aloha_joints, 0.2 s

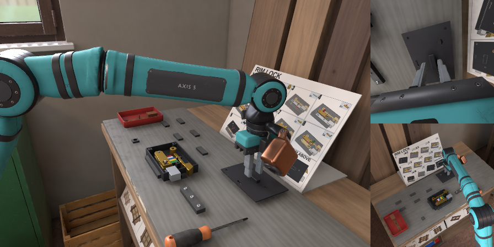R joints 15 26 74 0 80 73, 884 -217 61, 0 1 -100, 100 4 0, 27. Camera 464 -708 478, 37 84 -41, 92 -40 0
[0.259, 0.450, 1.286, 0.005, 1.401, 1.272, 0.24]

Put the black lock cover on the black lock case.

[0.260, 0.455, 1.286, 0.004, 1.392, 1.271, 0.24]
